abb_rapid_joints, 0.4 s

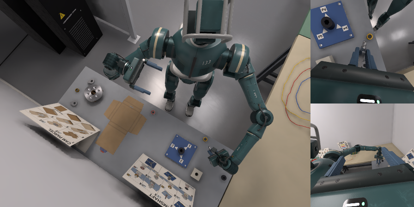R joints 57 47 0 122 -57 70 -4, 333 -149 596, 15 99 -7, 99 -15 -3, 110. L joints 78 38 -91 59 -70 89 -118, 514 253 126, -32 -31 -90, -69 73 0, 19. Torso joints 508. Base. Camera 619 -20 1304, -25 -13 -96, -28 96 -5
T_ROB_R: MoveAbsJ [57.0,47.0,0.5,121.7,-57.4,70.5,-4.5], vmax, fine, tool0;
T_ROB_R: g_MoveTo 110.0;
T_ROB_L: MoveAbsJ [77.8,38.1,-91.0,59.1,-70.3,89.3,-117.9], vmax, fine, tool0;
T_ROB_L: g_MoveTo 18.6;
Set_torso [507.9];
Set_base [0.0,0.0,0.0];

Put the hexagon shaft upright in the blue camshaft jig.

T_ROB_R: MoveAbsJ [56.9,47.0,0.5,121.7,-57.3,70.5,-4.5], vmax, fine, tool0;
T_ROB_L: MoveAbsJ [74.6,35.4,-86.1,50.4,-59.7,92.7,-112.8], vmax, fine, tool0;
T_ROB_L: g_MoveTo 0.0;
Set_base [-0.2,-0.1,0.0];
